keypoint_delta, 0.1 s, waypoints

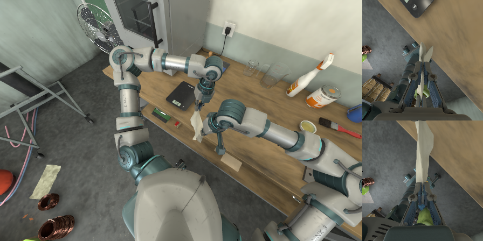R 105 512 203, -16 98 13, 98 14 16, 3. L 84 510 335, -12 99 -9, 98 13 15, 4. Base. Camera 1590, 0 89 46, 100 0 0

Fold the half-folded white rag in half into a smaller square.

R528523506483495496473497495 L531523501472497497482495499 B500500500
